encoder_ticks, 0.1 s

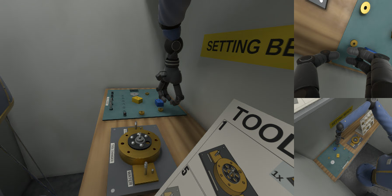R joints 114 35 -118 102 -69 13 65, 807 -194 74, 8 3 -100, -2 100 3, 17, tips 0 -21 159, 15 19 160, -15 19 160. Torso joints 618. Camera 394 -649 328, 49 79 -37, 86 -51 5
3348,2443,702,3206,1265,2192,2784,17,0,-21,159,15,19,160,-15,19,160,618

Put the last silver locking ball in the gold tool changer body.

3325,2399,710,3136,1277,2186,2822,17,0,-20,158,15,19,160,-15,19,160,617
